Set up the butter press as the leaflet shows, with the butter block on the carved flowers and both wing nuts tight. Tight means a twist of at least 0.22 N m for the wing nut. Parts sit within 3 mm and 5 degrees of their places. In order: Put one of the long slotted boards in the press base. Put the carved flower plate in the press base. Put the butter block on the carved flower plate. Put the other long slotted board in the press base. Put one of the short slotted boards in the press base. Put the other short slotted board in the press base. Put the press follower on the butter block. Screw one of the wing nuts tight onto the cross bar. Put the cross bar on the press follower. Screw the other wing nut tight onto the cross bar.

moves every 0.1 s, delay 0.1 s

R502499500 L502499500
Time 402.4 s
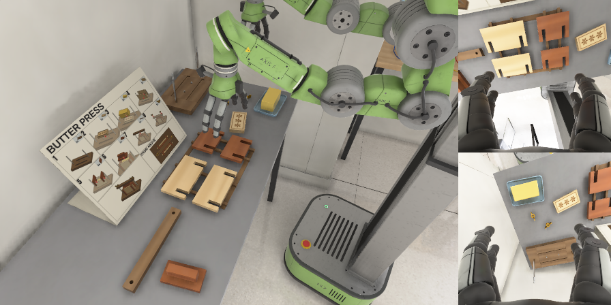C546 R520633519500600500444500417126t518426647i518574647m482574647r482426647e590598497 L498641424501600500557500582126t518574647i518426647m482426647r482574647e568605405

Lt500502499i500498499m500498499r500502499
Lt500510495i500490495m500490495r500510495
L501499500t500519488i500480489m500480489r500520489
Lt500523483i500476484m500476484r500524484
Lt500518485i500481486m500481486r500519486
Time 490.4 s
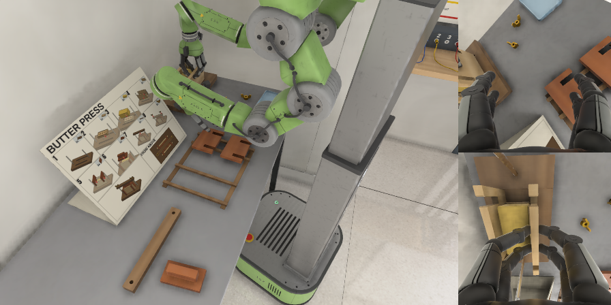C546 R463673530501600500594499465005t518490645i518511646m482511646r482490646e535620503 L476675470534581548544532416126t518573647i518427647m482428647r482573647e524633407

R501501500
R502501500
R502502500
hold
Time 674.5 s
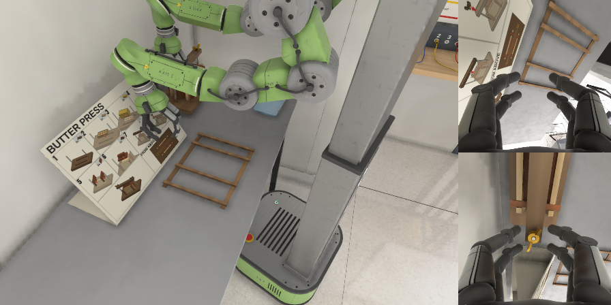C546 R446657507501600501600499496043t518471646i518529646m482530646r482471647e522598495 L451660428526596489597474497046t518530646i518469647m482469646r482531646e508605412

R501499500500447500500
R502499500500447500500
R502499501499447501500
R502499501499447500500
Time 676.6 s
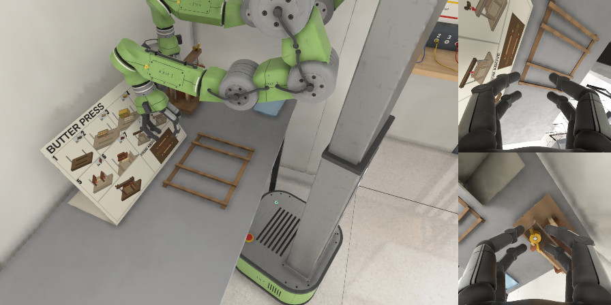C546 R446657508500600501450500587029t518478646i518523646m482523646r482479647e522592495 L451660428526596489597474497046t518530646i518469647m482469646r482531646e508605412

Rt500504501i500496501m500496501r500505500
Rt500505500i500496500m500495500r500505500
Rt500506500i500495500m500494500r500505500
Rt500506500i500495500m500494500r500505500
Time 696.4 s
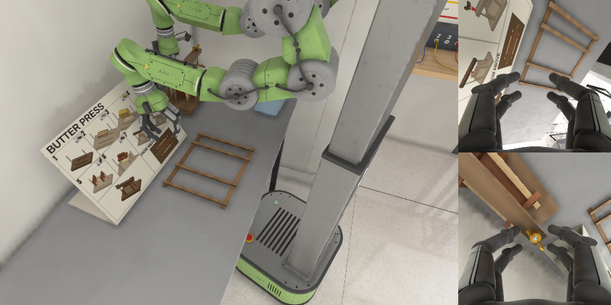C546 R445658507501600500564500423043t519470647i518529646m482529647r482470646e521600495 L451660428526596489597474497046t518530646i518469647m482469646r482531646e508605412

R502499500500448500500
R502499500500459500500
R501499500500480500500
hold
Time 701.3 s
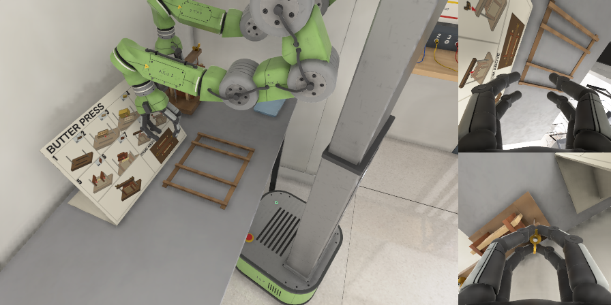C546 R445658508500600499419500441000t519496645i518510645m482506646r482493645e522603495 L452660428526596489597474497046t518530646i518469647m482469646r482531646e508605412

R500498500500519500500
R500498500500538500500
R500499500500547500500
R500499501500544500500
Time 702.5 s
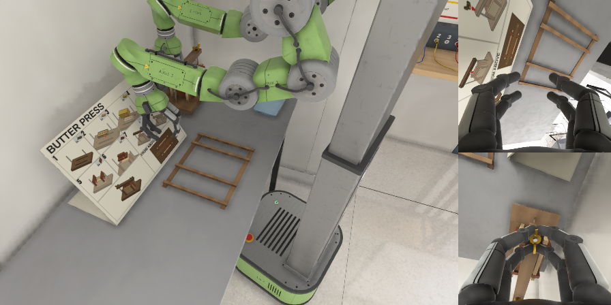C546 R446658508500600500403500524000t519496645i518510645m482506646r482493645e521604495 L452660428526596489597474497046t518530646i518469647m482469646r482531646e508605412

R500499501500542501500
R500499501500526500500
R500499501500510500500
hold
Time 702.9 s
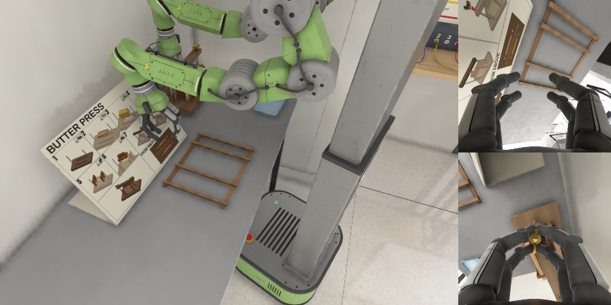C546 R446659508500600500425500566000t519496645i518510645m482506646r482493645e521604495 L452660428526596489597474497046t518530646i518469647m482469646r482531646e508605412

hold
Rt499523485i500470482m500466476r500531481
Rt500508496i500489495m500487494r500512495
Rt500499500i500501500m500501500r500500501
Rt500499500r500499500
R501499501t500499500i500502500m500502500r500499500
Rt500499500i500502500m500502500r500499499
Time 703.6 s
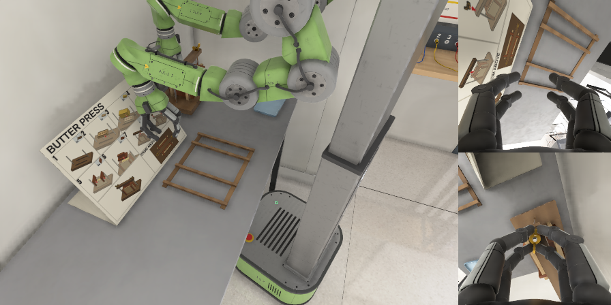C546 R446658508500600500425500567002t519493646i518511645m482508646r482490647e521604495 L452660428526596489597474497046t518530646i518469647m482469646r482531646e508605412

Rt500494499i500506500m500506500r500496499
Rt500486499i500512500m500512500r500488499
Rt500480500i500517501m500516500r500481500
Rt500483501i500516502m500516501
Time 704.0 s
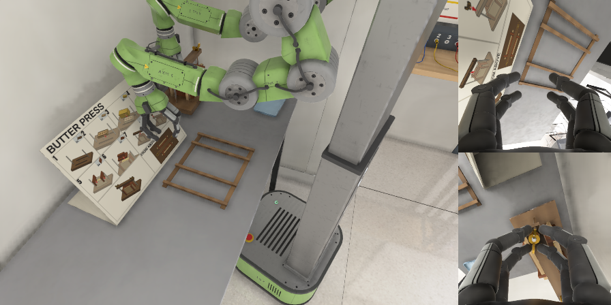C546 R445658509500600500425500566020t519483645i518519645m482516646r482483646e521604495 L451660428526596489597474497046t518530646i518469647m482469646r482531646e508605412

Rt500491501i500509501r500491501
Ri500503500m500506500
R502499500500499500500i500499500
R501499501500492500500
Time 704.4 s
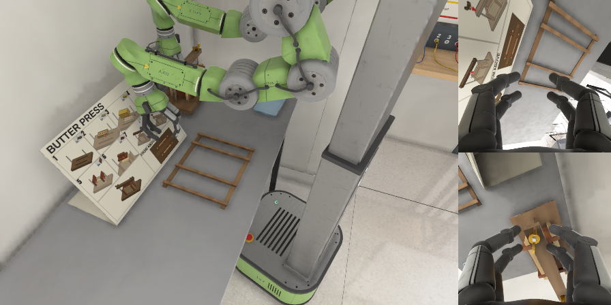C546 R446658509500600500425500566044t519471647i518531647m482529647r482470647e521604495 L451660428526596489597474497046t518530646i518469647m482469646r482531646e508605412

R501498501500483500500
R502498500500468500500
R502499500500455500500
R502499500500448500500
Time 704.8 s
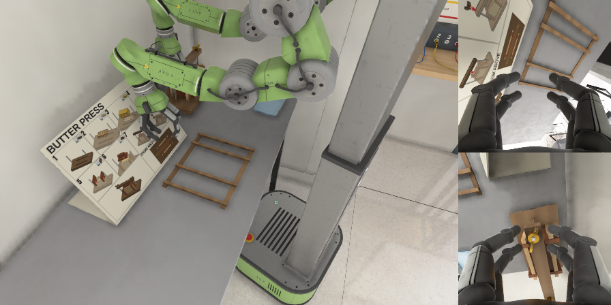C546 R445658509500600500407500536043t519471647i518530647m482529646r482470647e521603495 L451660428526596489597474497046t518530646i518469647m482469646r482531646e508605412

R502499500500447500500
R502500500500447500500
R502499500500447500500
R501499500500447500500
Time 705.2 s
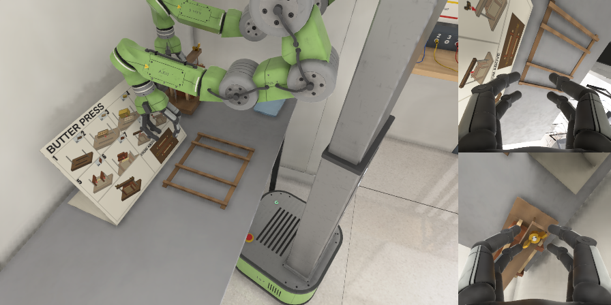C546 R445658508500600500408500461043t519471647i518530647m482529646r482470647e521603495 L451660428526596489597474497046t518530646i518469647m482469646r482531646e508605412

R501500500500448500500
R501499500500448500500
R502499500500448500500
R502498500500447500500
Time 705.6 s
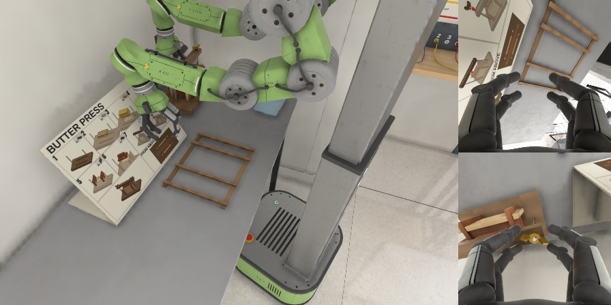C546 R445658508500600500461500408043t519471647i518530647m482529646r482470647e521602495 L451660428526596489597474497046t518530646i518469647m482469646r482531646e508605412

R502499500500447500500
R501499500500447500500
R502499500500447500500
R502499500500447500500
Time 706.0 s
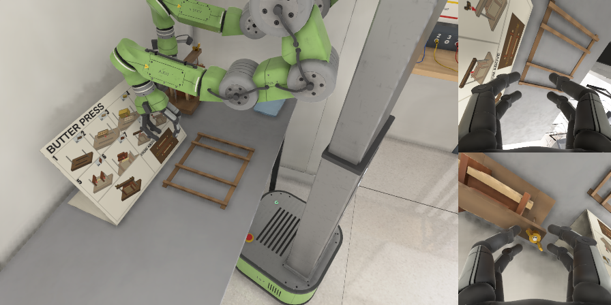C546 R445658507501600500538500407043t519471647i518530647m482529646r482470647e522601495 L451660428526596489597474497046t518530646i518469647m482469646r482531646e508605412

R502499500500447500500
R502499501500448500500
R502499501500448500500
R502499500500447500500
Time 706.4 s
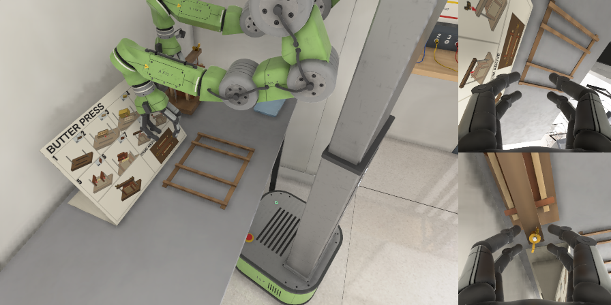C546 R445658507501600501592500460043t519471647i518530647m482529646r482470647e522599495 L451660428526596489597474497046t518530646i518469647m482469646r482531646e508605412

R502499500500447500500
R502499500500447500500
R501498500500447500500
R501499500500447500500
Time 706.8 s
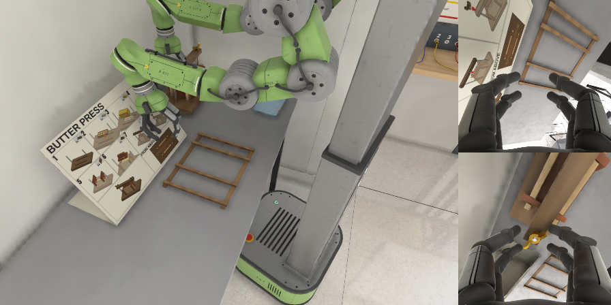C546 R446658508500600501593499536043t519471647i518530647m482529646r482470647e522597495 L451660428526596489597474497046t518530646i518469647m482469646r482531646e508605412

R501499500500448500500
R502499501499447500500
R502499500499447500500
R502499501500447500500
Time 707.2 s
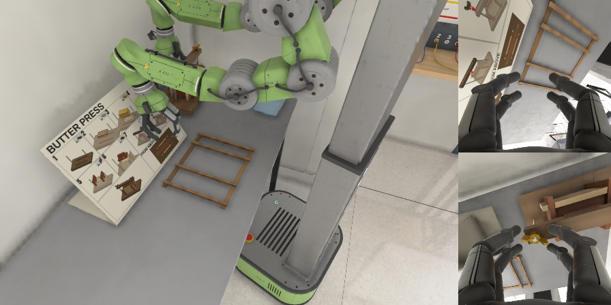C546 R446658508500600500541500591043t519471647i518530647m482529646r482470647e522594495 L451660428526596489597474497046t518530646i518469647m482469646r482531646e508605412

R502499500500448500500
R502499500500447500500
R501499500500451501500
R501499500500469500500
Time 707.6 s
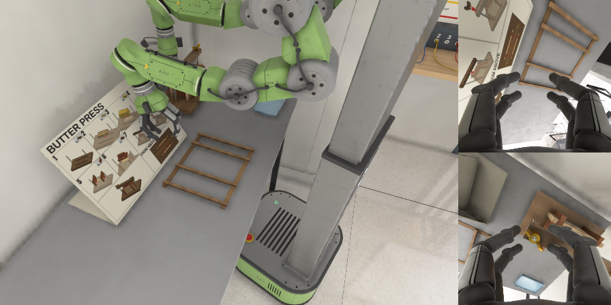C546 R446658509500600501466499594043t519471647i518530647m482529646r482470647e522592495 L451660428526596489597474497046t518530646i518469647m482469646r482531646e508605412

R502500501500488500500
hold
hold
Rt500503500i500497500m500497500r500503500
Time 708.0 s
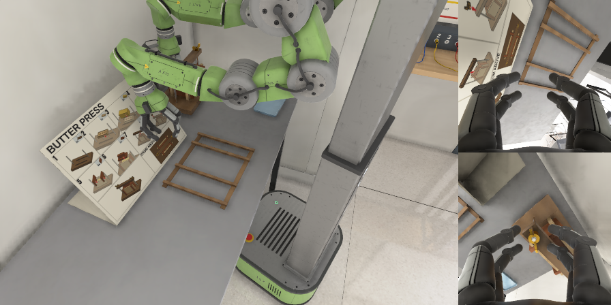C546 R446658509500600500449499586043t519471647i518530647m482529646r482470647e522592495 L451660428526596489597474497046t518530646i518469647m482469646r482531646e508605412

Rt500505500i500495500m500495500r500505500
Rt500505500i500495500r500505500
Rt500505500i500495500m500495500r500505500
Rt500505500i500495500m500495500r500505500
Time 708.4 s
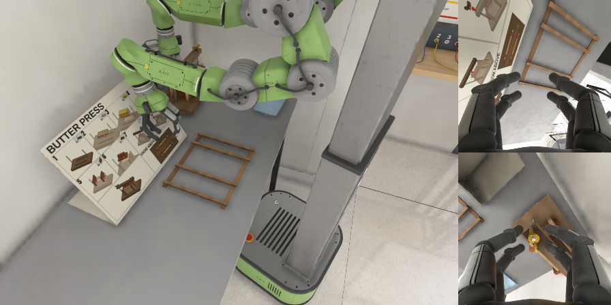C546 R446658509500600500449499586032t519476647i518524647m482524646r482475647e522592495 L451660428526596489597474497046t518530646i518469647m482469646r482531646e508605412

Rt500505500i500495500m500495500r500505500
Rt500505500i500495500m500495500r500505500
Rt500505500i500495500m500495500r500505500
Rt500505500i500495500m500495500r500505500
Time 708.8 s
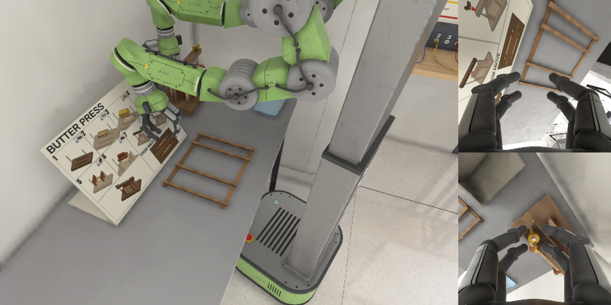C546 R446658509500600500449499586020t519483647i518519647m482519646r482481647e522592495 L451660428526596489597474497046t518530646i518469647m482469646r482531646e508605412

Rt500505500i500495500m500495500r500505500
Rt500505500i500495500m500495500r500505500
Rt500500499i500495500m500495500r500505500
Rt500499500i500494500m500495500r500505500
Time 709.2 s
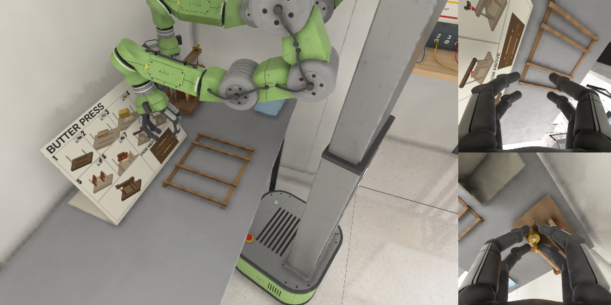C546 R446658509500600500449500586011t519486647i518513647m482513647r482487647e522592495 L451660428526596489597474497046t518530646i518469647m482469646r482531646e508605412

Ri500494500m500495500r500505500
Ri500494500m500501500r500505500
Ri500495500m500501500r500506500
R502499499t500507497i500492496m500490496r500508496
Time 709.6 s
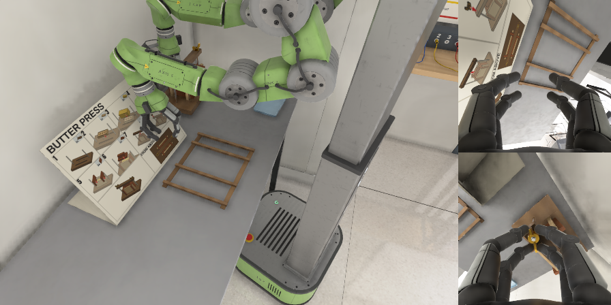C546 R446658509500600500449500586006t519485647i518506647m482512647r482493647e522592495 L451660428526596489597474497046t518530646i518469647m482469646r482531646e508605412

Rt500519491i500476485m500472486r500524486
Rt500529483i500465472m500459472r500536472
Rt500530482i500462469m500457467r500539468
R502498500500501500500m500458468
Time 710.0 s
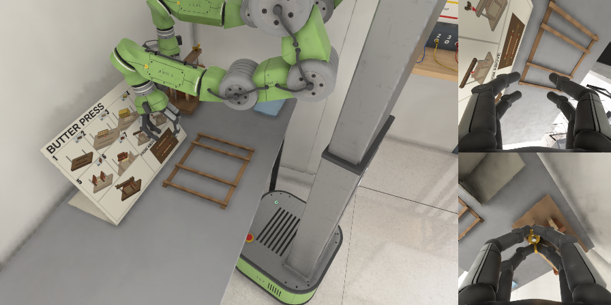C546 R446658509500600500449500586000t518489645i518503645m482509646r482495645e522592495 L451660428526596489597474497046t518530646i518469647m482469646r482531646e508605412

R501499500500508500500t500528483
R501500500500517500500
R501500500500529501500
R501500500500539501500
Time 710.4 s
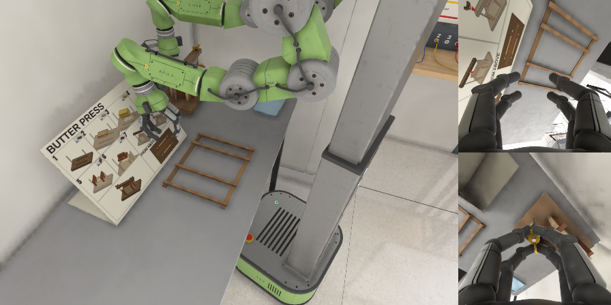C546 R446659509500600500471499596000t518490645i518503645m482508646r482495645e522593495 L452660428525596489597474497046t518530646i518469647m482469646r482531646e508605412

R501499500500544500500
R501499500500542500500
R501499500500527500500
hold
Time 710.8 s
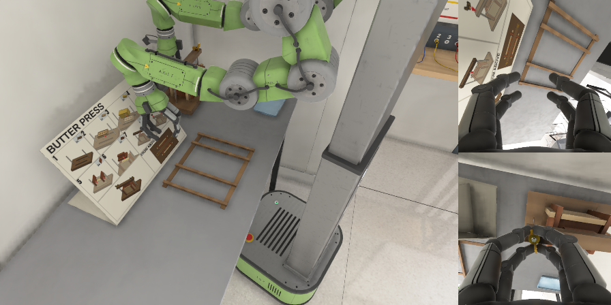C546 R446659508500600501525499597000t518490645i518503645m482508646r482495645e522595495 L451660428526596489597474497046t518530646i518469647m482469646r482531646e508605412

R501499500500502500500
hold
hold
R501499500500521501500
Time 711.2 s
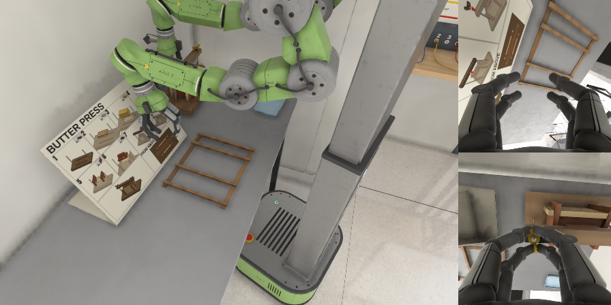C546 R446659508500600501527499596000t518490645i518503645m482508646r482495645e522595495 L452660428526596489597474497046t518530646i518469647m482469646r482531646e508605412

R501499500500542501500
R501499500500552500500
R501499500500548500500
R501499500500531500500
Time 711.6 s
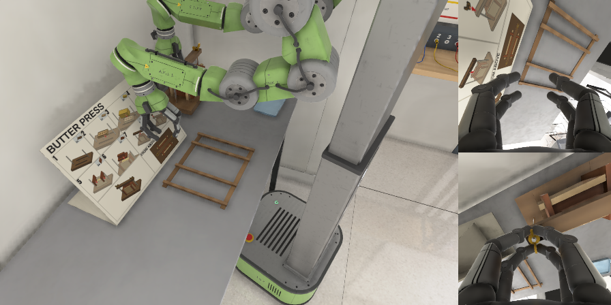C546 R446659508500600500580499560000t518490645i518503645m482509646r482495645e522597495 L452660428526596489597474497046t518530646i518469647m482469646r482531646e508605412

R501499500500512500500
hold
hold
R501499500500521501500
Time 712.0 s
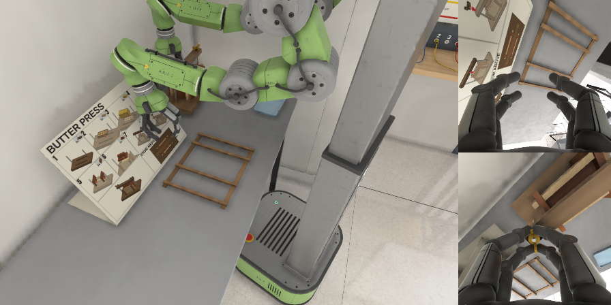C546 R446659508501600500586499551000t518490645i518503645m482509646r482495645e522597495 L451660428526596489597474497046t518530646i518469647m482469646r482531646e508605412

R501499500500542501500
R501499500500551500500
R500499500500549500500
R500499501500532500500
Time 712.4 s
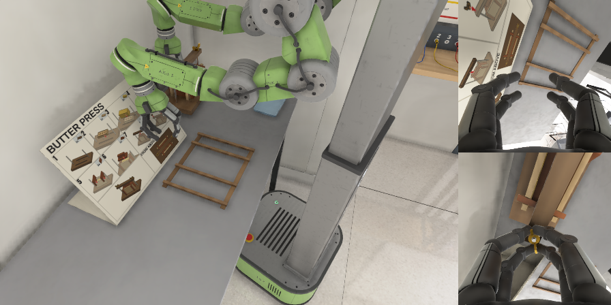C546 R446659507501600500599499487000t518490645i518503645m482509646r482496645e522599495 L452660428526596489597474497046t518530646i518469647m482469646r482531646e508605412

Ri500463470m500458467r500538470
hold
hold
R500499501500521500500
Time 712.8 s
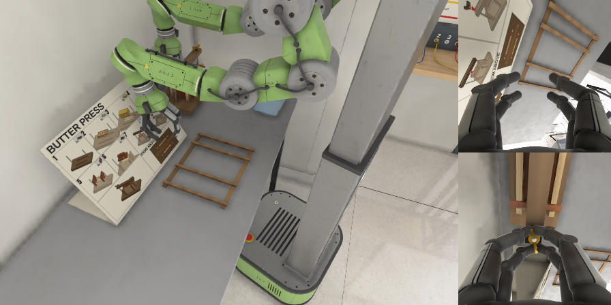C546 R446659507501600500597499477000t518490645i518503645m482509646r482495645e522599495 L452660428526596489597474497046t518530646i518469647m482469646r482531646e508605412

R500499501501542500500
R501499501501551501500
R501499501500549501500
R501499501500532500500
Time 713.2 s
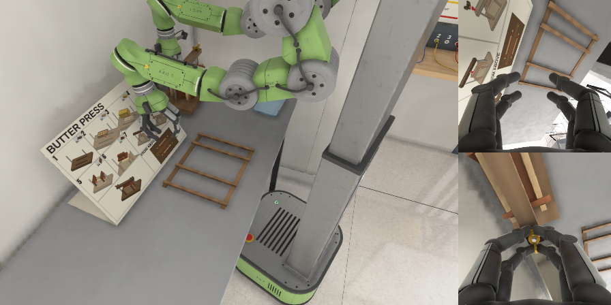C546 R445659507500600500563500422000t518490645i518503645m482509646r482495645e522601495 L451660428526596489597474497046t518530646i518469647m482469646r482531646e508605412

R501499501500512500500
hold
hold
R501499501500521500500
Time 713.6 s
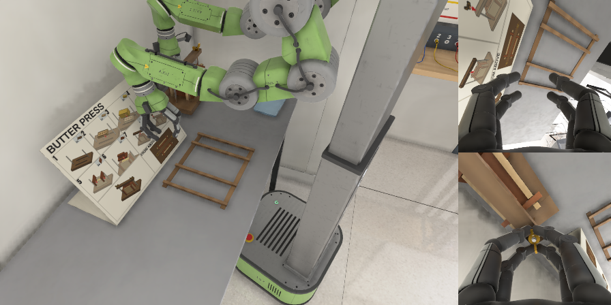C546 R445659507501600500554500416000t518490645i518503645m482509646r482495645e522601495 L451660428526596489597474497046t518530646i518469647m482469646r482531646e508605412

R501499502500542500500
R501499502500552500500
R501499502501549500500
R501499501501532500500t501530482i500466474m500455466r500534474
